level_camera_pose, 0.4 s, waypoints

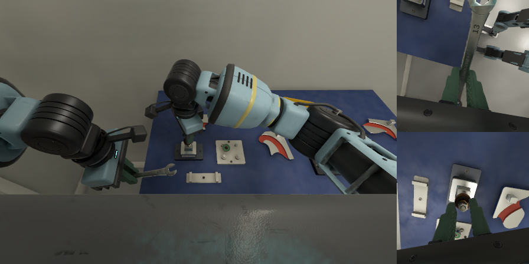R -33 450 309, -1 100 1, -44 -1 90, 22. L -160 409 165, 21 98 1, 7 0 -100, 12. Base. Head 0 54. Camera 552, 0 81 59, 100 0 0
R492613327499600501456499590022 L460602291521598501507500400012 B500500500 E500500

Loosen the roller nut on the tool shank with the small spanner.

R492612327500600501535499594022 L460602291521598501507500400000
